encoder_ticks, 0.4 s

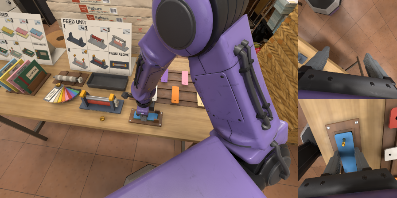R joints 146 -14 12 125 19 -22 136, 389 -149 30, 0 0 -100, 82 -57 0, 39. L joints 170 -10 -36 119 36 -70 -24, 371 416 254, 0 0 -100, 0 100 0, 94. Torso joints 717. Base. Head -27 56. Camera 113 -32 617, 50 -25 -83, -45 -89 0
3707,1889,2189,3465,2269,1792,3594,39,3978,1936,1637,3401,2453,1255,1772,94,717,0,0,2048,1741,2686

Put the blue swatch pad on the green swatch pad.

3702,1887,2188,3463,2269,1794,3593,34,3978,1936,1637,3401,2453,1255,1772,94,717,0,0,2048,1741,2686
